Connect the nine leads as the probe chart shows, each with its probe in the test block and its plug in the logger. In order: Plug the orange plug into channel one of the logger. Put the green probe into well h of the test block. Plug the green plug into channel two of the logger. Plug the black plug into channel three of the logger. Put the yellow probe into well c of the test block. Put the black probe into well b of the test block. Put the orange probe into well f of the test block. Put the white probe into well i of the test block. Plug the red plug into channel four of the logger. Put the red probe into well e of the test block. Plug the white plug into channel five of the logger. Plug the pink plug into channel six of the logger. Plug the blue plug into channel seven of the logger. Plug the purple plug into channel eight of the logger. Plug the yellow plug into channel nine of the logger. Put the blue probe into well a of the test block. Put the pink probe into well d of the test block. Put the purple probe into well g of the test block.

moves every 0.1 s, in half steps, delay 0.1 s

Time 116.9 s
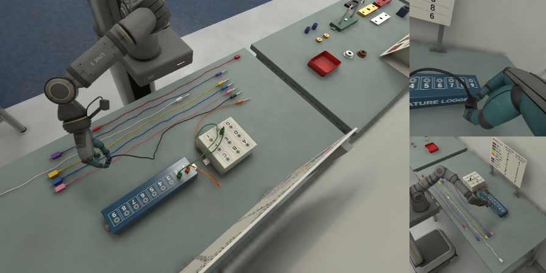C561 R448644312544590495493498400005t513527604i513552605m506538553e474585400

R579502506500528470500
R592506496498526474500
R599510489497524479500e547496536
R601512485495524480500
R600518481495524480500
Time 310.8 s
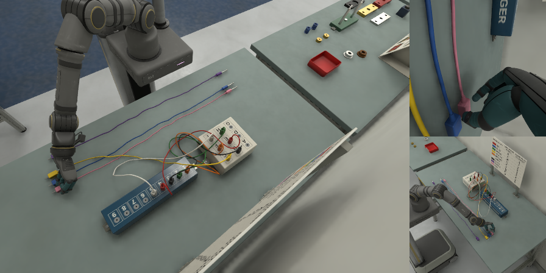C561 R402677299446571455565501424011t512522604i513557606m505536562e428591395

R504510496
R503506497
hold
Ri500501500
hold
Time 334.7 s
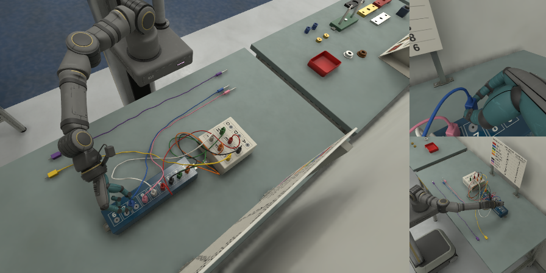C561 R464655284576565490485502401005t512527604i513552605m506538552e419618392

R500500500501500499500
R500500500
hold
hold
R503508503496500498500
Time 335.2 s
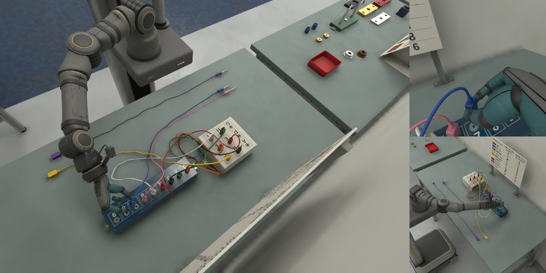C561 R464655284576564490485503401005t512527604i513552605m506538552e419618391

R504516504494500497500
R505522506493500496500
R504520504
R504514504497500497500
R501508501
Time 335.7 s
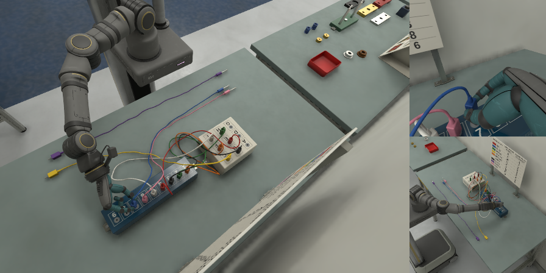C561 R465658284577562488485500401005t512527604i513552605m506538552e417621392

hold
R500500500
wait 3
R500500500
R500502500
R500504500
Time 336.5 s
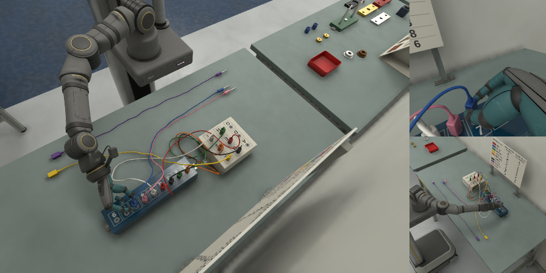C561 R465659285578562488485500401005t512527604i513552605m506538552e417621393

R500508500
R501510501
hold
hold
R500502500
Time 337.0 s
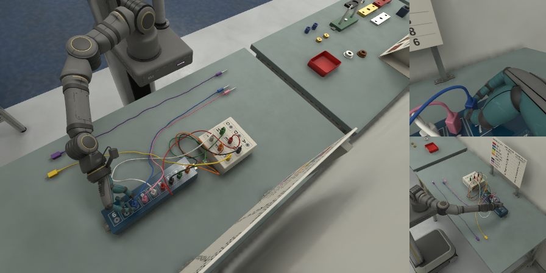C561 R465660285578562488485500401005t512527604i513552605m506538552e417622393

hold
hold
hold
R504508499t502511497i502489496m500500501
R506514500t502512496i502488495
R506520500t501513496i502487496
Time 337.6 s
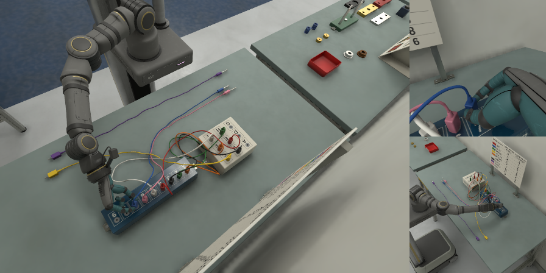C561 R465661285578562488485500401005t513527604i513551605m506538553e417622392

R504524502t501517494i502485494
R503524500t501520493i503482493
R504524499t501522491i504478490
R506520500t502524490i505476489
R506516500t501527488i505473487
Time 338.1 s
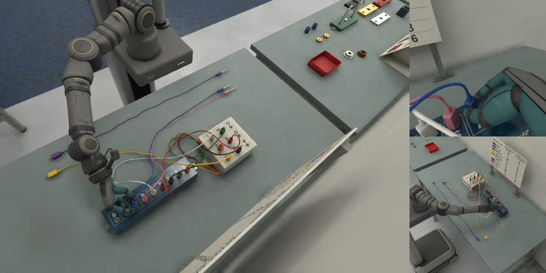C561 R465664284578561488485499401004t514528604i514551605m506538553e417624392

Rt501528486i505472485
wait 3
R506512500
hold
hold
R506504500
R506496500t500521491i503478490
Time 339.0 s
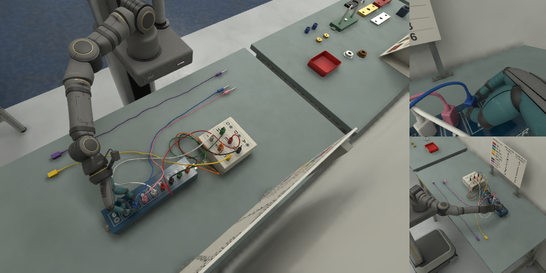C561 R465664285578561487485499401003t515528604i514551605m506538553e417624392

Rt500507498i501492498
Rt500499500i499500500
Ri499501500
Rt501499500i500502500
R503498500t501498500
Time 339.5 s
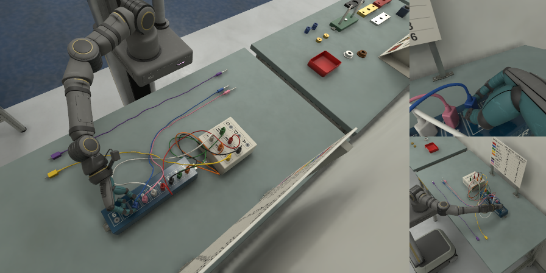C561 R465664285578562488485500401007t514526604i513554605m506538553e417624392

Rt501497500i501503500
hold
Rt500497500i500502500m500500501
R500500500t499497500i499500500m500499504
R500498500i499500500m500499506
R493492498t498499500i499501500m500499506
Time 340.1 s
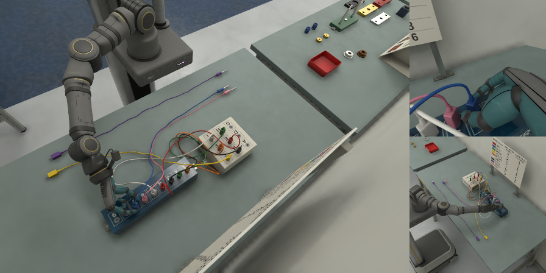C561 R465664285578562488485500401012t514522604i514557605m506537556e417624392

R486480497m500500505
R473468495m500500503
R465458495
R459452494
R458450496
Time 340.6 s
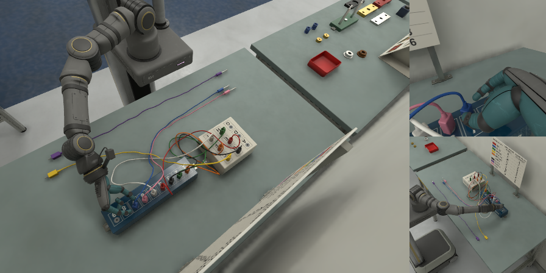C561 R461659284578562488485500401013t513521604i513558605m506536562e417621393

R465456497
R472464499
R485478498
hold
hold
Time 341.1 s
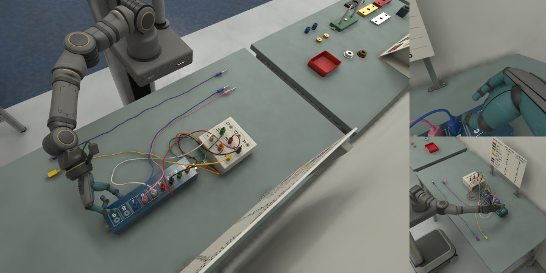C561 R455651283578562488485500401013t513521604i513558605m506536562e416619393

hold
Rm499500501
hold
R493498501500498503500
R479494503501496510500
R457490507501490518500
R436488508503486530500
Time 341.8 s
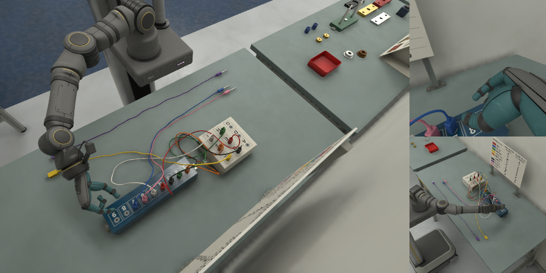C561 R452651284575565490487500401013t513521604i513558605m505536562e416618393

R423486511504482537500
R422486516504480540500
R427488521503480541500
R434492529501480543500
R438496533498480542500
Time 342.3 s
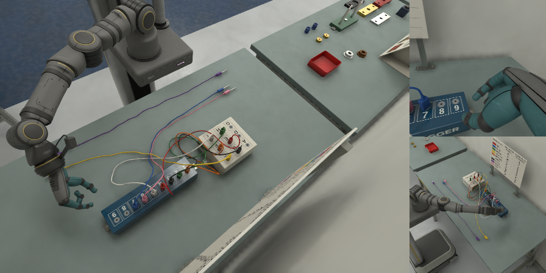C561 R436649287556583500501500400013t513521604i513558605m505536562e421615391

R441498539496480542500e455476525
R442502540494478541500
R442502543491478541500
R442504543491478541500
R445508543491478541500
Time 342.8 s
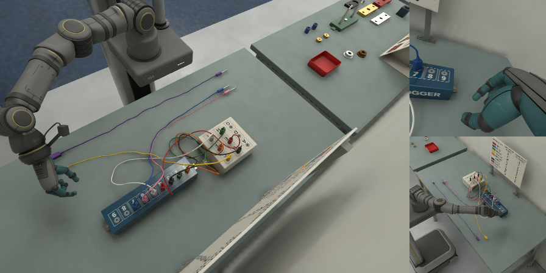C561 R423650295529596502516497401013t513521604i513558605m505536562e411609398

R445512543493480539500
R448514543493480539500
R449514545491480541500
R452516548491478541500e461476550
R454516548491478541500
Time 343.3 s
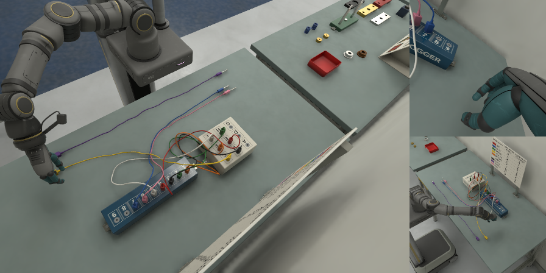C561 R411653304501600498530498405013t513521604i513558605m505536562e403603407

R457516545490478539500
R460516545487480539500
R463516548484482539500
R467518550482482539500
R473522550480482538500e482464563
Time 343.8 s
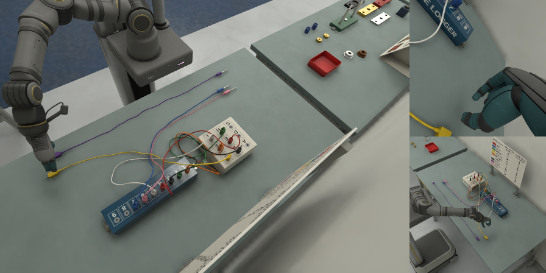C561 R401656313474596487544499410013t513521604i513558605m505536562e397597419

R478526550479482536500
R481530550479482536500
R481534550479484536500e516444537
R483540552480482535500
R484548548483480532500
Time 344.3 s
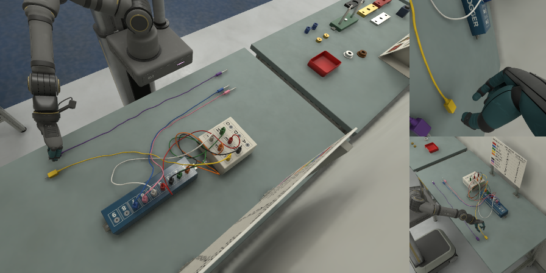C561 R396662323453583469554499416013t513521604i513558605m505536562e398587429

R482554539483482529500
R478556526485486525500
R477554513488492517500
R481544504
R489530500
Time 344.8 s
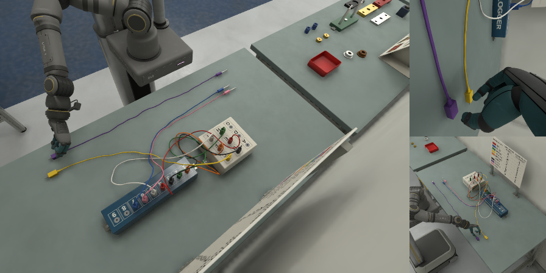C561 R391672328445572457562500421013t513521604i513558605m505536562e388602437

hold
hold
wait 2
R499504499
R497512500
R496522501
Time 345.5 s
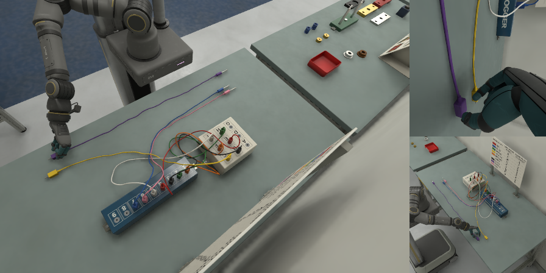C561 R390675328445571457562501421013t513521604i513558605m505536562e388605437

R497530503
R499524501
hold
R500504500
hold
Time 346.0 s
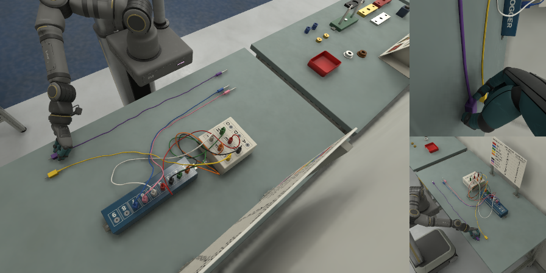C561 R390678329445571457562500422013t512521604i513558605m505536562e387609438

Rt500499501
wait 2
R499502499t501508498i501492498m500500499
Rt502516496i502484496m501500497
Rt503520494i503480494
Rt502512496i502488496m500500497
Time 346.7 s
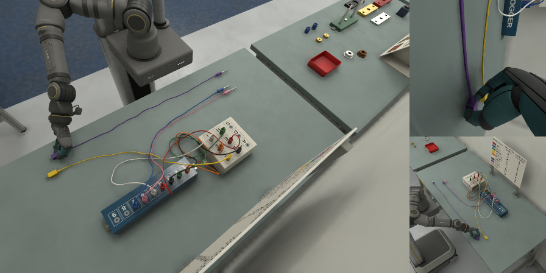C561 R389679329445571457562500422004t512527603i513552604m506536560e387609438

Rt502512496i502488496m500500497
Rt502515495i503485495
Rm500500497
Rt502516494i503483494
Rt502517494m500500497
hold
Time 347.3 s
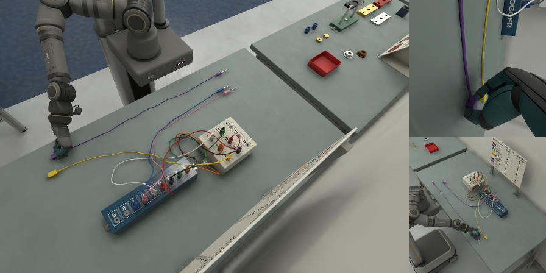C561 R389678329445571457562500422003t512528603i514552605m506536555e387609438

hold
R501496499m500501499
R503486500
R504472502
R508460503t502511497i501488496m500501499
R512452508t502505499i500493498
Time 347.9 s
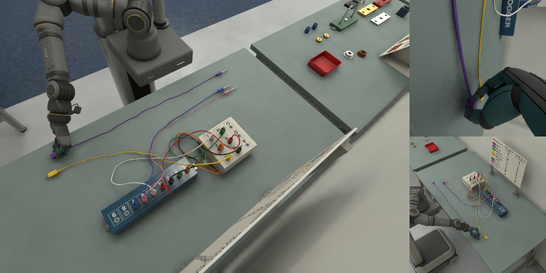C561 R390675329445571457562501421004t512528604i515552605m506538553e387605438

R517450509
R512462508t502507498i500493498
R510478505t501509498
hold
hold
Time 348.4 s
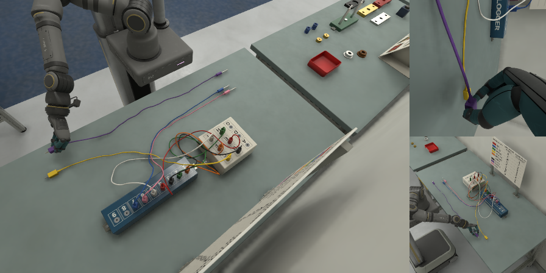C561 R392668331445571457562501421005t513527604i513552605m506538552e389599440

R501500499
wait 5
R507494493504502496500
R512486486509506489500
R521478478515508481500
R525478474519510474500e608374408
